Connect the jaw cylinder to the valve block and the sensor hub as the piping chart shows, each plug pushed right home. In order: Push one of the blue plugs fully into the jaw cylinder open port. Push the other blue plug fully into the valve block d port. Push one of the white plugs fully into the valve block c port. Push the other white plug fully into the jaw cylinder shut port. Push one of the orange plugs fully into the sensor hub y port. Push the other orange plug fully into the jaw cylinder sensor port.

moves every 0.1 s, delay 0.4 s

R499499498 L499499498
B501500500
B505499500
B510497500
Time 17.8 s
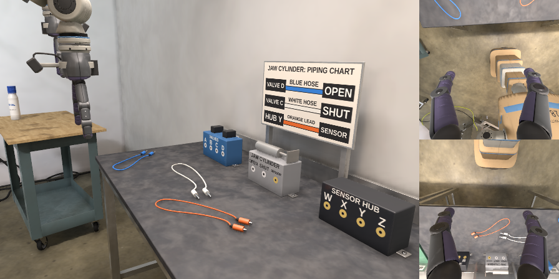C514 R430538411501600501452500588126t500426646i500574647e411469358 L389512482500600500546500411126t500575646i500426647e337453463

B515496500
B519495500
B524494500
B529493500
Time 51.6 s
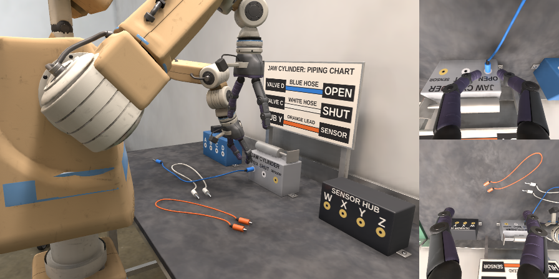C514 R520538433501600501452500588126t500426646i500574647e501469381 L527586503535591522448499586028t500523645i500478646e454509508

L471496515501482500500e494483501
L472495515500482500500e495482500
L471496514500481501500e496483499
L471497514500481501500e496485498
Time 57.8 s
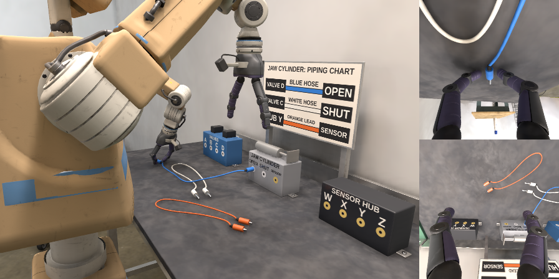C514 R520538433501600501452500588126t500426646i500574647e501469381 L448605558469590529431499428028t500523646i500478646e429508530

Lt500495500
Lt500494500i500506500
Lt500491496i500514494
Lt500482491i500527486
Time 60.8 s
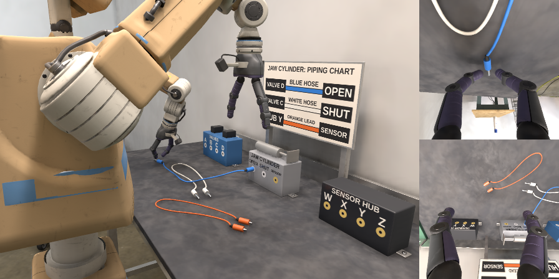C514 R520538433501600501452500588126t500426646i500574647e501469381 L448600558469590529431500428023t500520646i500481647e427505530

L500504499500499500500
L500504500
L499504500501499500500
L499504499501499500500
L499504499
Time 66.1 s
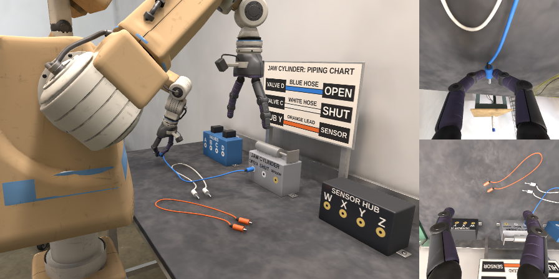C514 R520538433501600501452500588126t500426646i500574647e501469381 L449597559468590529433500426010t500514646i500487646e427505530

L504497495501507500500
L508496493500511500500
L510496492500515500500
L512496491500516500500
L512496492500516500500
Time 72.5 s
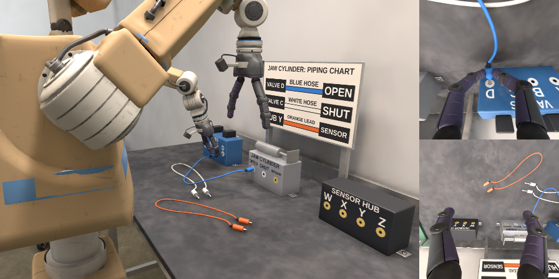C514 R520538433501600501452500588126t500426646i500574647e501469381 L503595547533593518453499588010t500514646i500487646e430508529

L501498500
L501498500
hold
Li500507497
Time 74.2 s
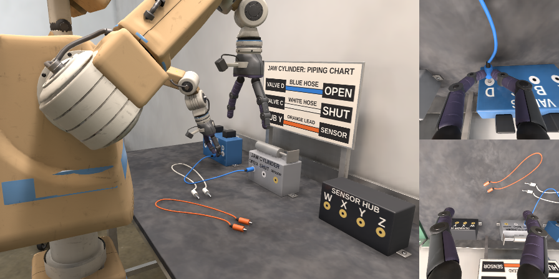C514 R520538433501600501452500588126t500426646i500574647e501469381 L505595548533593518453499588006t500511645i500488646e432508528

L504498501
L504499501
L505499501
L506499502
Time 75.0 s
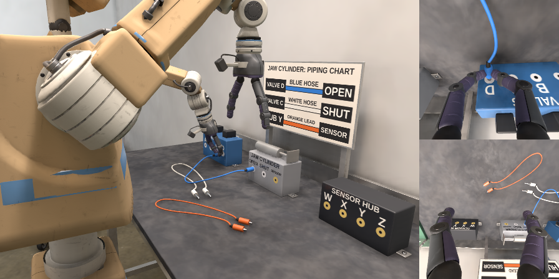C514 R520538433501600501452500588126t500426646i500574647e501469381 L507595549532593518453499588006t500511645i500488646e434509527

hold
L505499501
hold
L505499501
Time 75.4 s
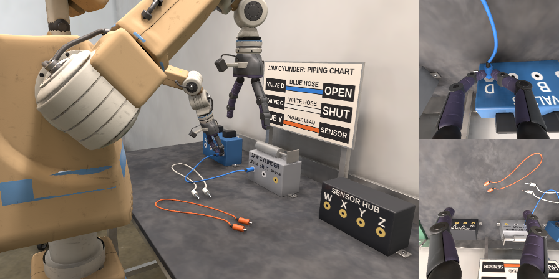C514 R520538433501600501452500588126t500426646i500574647e501469381 L508595550532593518453499588006t500511645i500488646e436510526

L505499501
hold
L504499501
L504499501
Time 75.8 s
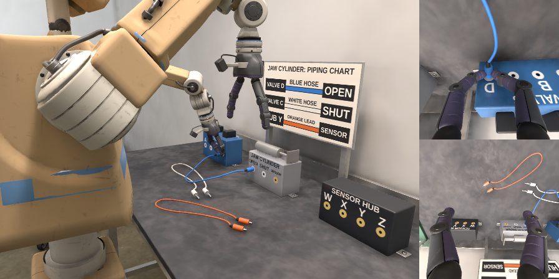C514 R520538433501600501452500588126t500426646i500574647e501469381 L509595551532593518453499588006t500511645i500488646e437510525

L505499501
hold
L505499501
hold
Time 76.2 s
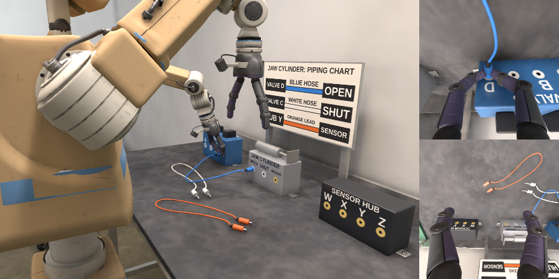C514 R520538433501600501452500588126t500426646i500574647e501469381 L509595551532593518453499588006t500511645i500488646e437510525

hold
L504499500
L502499500
L500499499
L499500497
L498500497
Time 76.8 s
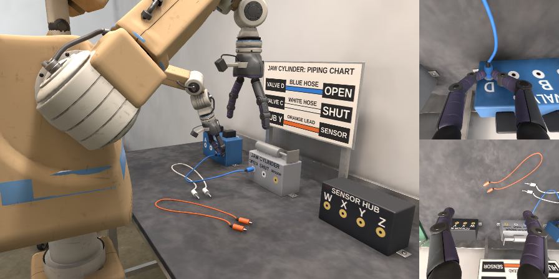C514 R520538433501600501452500588126t500426646i500574647e501469381 L509595551532593518453499588006t500511645i500488646e438510524

L497500496
L496500496
hold
L496500497500500501500
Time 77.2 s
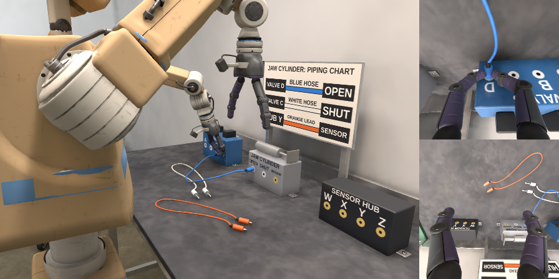C514 R520538433501600501452500588126t500426646i500574647e501469381 L509595551533593518453499588006t500511645i500488646e436510525

hold
hold
hold
hold
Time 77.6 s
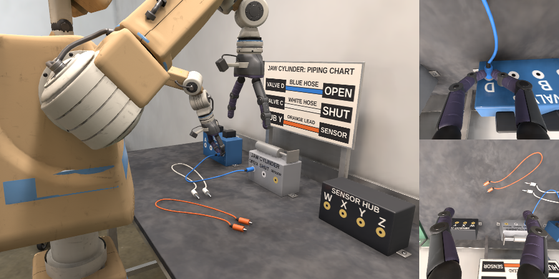C514 R521538433501600501452500588126t500426646i500574647e501469381 L509595551533592518453499588006t500511645i500488646e435509526

L499498498500500500500
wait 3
L499498498
hold
hold
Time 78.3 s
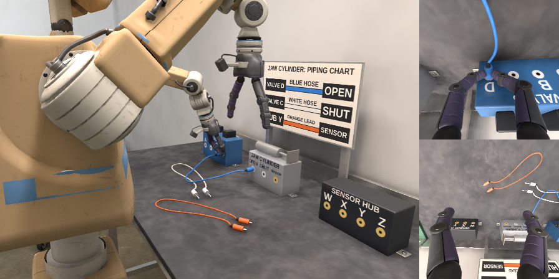C514 R520538433501600501452500588126t500426646i500574647e501469380 L509595551533592519453499588006t500511645i500488646e435509526

hold
Lt500484492i500525487
Lt500495498i500508497
Lt500501500i500499500
Lt500503500i500497500
Lt500505500i500495500
Lt500508500i500492500
Li500494500
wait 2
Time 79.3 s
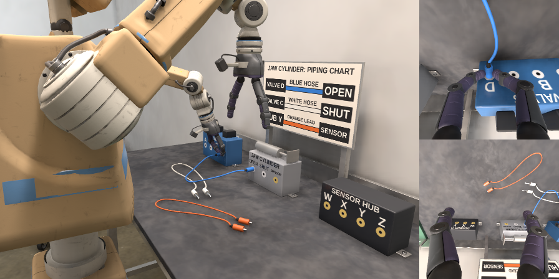C514 R520538433501600501452500588126t500426646i500574647e501469381 L509595550533593518453499588012t500514645i500486646e436509526

L496495497
L492491495500500501500t500500501
L491486494
L492483493
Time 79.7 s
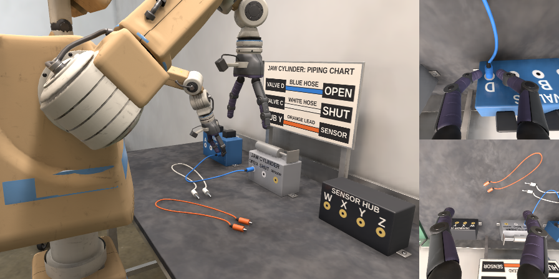C514 R520538433501600501452500588126t500426646i500574647e501469381 L509595550533593518453499588026t500522645i500479646e436509526

L492481494
L492482494
L494485495
L496490497
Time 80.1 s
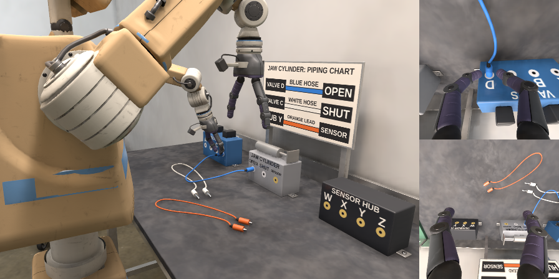C514 R520538433501600501452500588126t500426646i500574647e501469381 L507591549533593519453499588026t500522646i500479646e433507527

L498494498
hold
hold
L499499497500501500500
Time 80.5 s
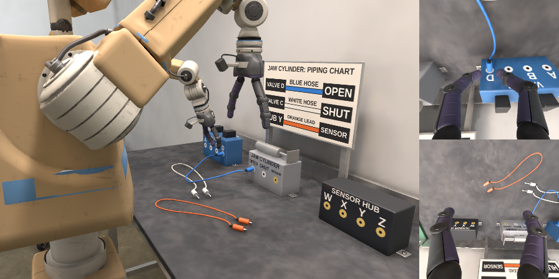C514 R520538433501600501452500588126t500426646i500574647e501469381 L504585548533593519453499588026t500522646i500479646e430503528

L498499493500504499500
L496499489500509499500t500498499i500501500
L494498484500514499500t500499500
L493497479500517499500
L493497477500519498500
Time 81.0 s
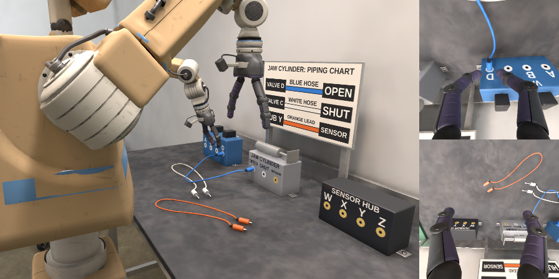C514 R520538433501600501452500588126t500426646i500574647e501469381 L504585547532593518453499588026t500522646i500479646e429503529

L494498476500519498500t500499500
L494499476500519498500t500500499
L494499476499519499500t500500499
L494498476499520498500t500501500e494498502
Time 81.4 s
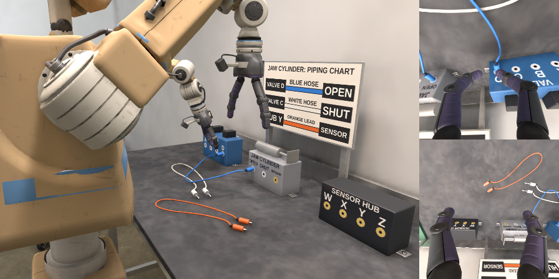C514 R520538433501600501452500588126t500426646i500574647e501469381 L502585542536592512469499595024t500521646i500480646e425502531

L495498476500519498500
L495498474500519498500t500497500i500505499
L495499474500519499500t500501500i500499500
L495498475499519499500t500497499i500505499
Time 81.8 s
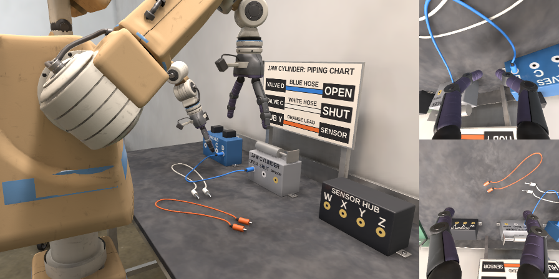C514 R520538433501600501452500588126t500426646i500574647e501469381 L500585532541591502496500600024t500520645i500480646e419503533

L495498474499519499500t500501501i500498501
L494499473500519499500i500499501
L495501472500519500500t500501501
L495502471500519500500
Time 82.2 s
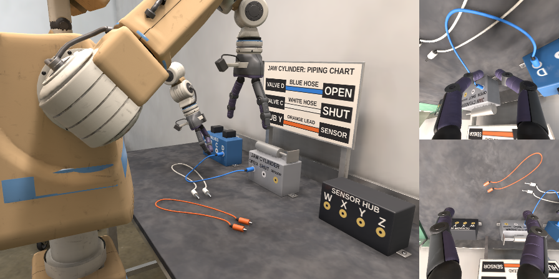C514 R520538433501600501452500588126t500426646i500574647e502469381 L498585522542590491523499597021t500520646i500482646e417502534

L496504471500519500500
L495505471500519500500
L495506470500519500500
L496508471499519500500e517500493
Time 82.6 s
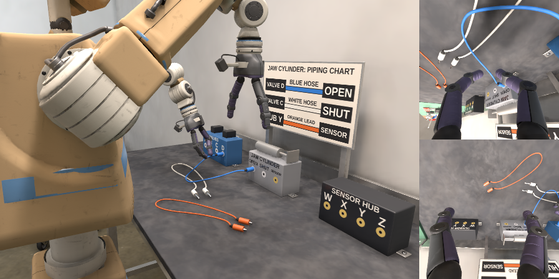C514 R520538433501600501452500588126t500426646i500574647e502469381 L495585511539590479549499587023t500520646i500481647e417502534

L498509472499519500500
L500510474500519500500
L501511476500518500500
L502513480500516500500
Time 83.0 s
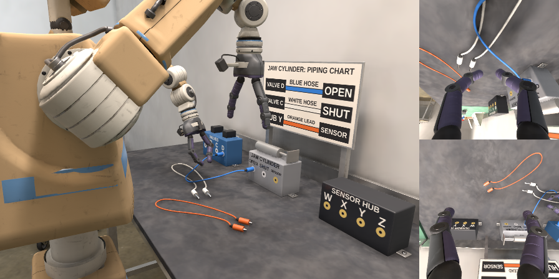C514 R520538433501600501452500588126t500426646i500574647e502469381 L493587500532590470570499571023t500520646i500481647e421502532

L502514483500513500500
L502514488500509500500
L502513491500505500500
L501508495
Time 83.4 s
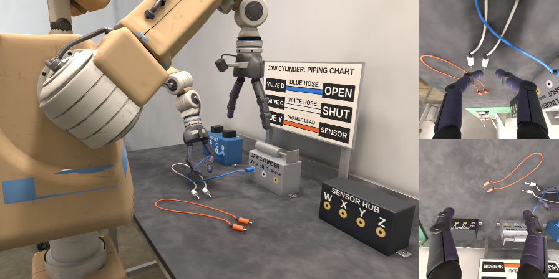C514 R520538433501600501452500588126t500426646i500574647e501469381 L493592490522590462587500550023t500520646i500481647e429503529

L500503497501501499500
hold
L499498499500500500500
hold
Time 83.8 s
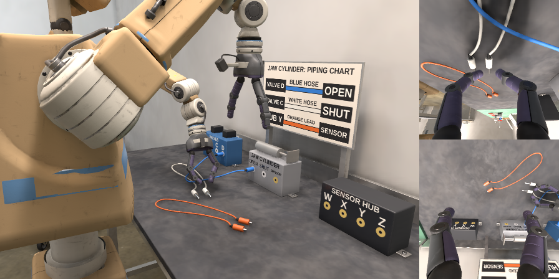C514 R520538433501600501452500588126t500426646i500574647e501469381 L494598485516590459593500537023t500520646i500481647e436506525

hold
hold
L499500499
L499501499
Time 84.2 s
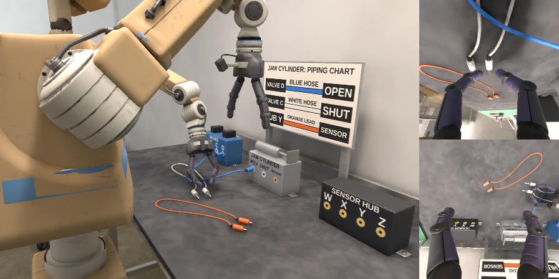C514 R520538433501600501452500588126t500426646i500574647e501469381 L494599484516590459593499536023t500520646i500481647e436507525

L500503499
L500504498
L499505498
L499505498
L499504499
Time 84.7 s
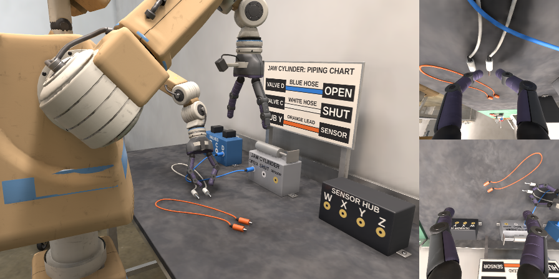C514 R520538433501600501452500588126t500426646i500574647e501469381 L494600484516590459593500536023t500520646i500481647e436507525

L499504499
L499504499501501500500
L499503499
L500501499
